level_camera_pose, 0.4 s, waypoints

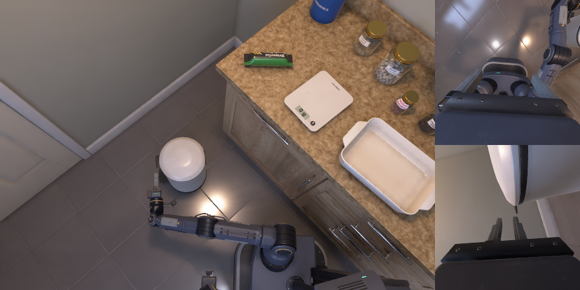R -289 1586 366, -8 5 100, -11 99 -5, 24. L -9 1184 -135, 0 100 0, 5 0 100, 110. Camera 1968, 2 95 32, 100 -2 0
R428896341492505600489599495024 L498796216500600500505500600110

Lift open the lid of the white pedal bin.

R427901347490504599493600495024
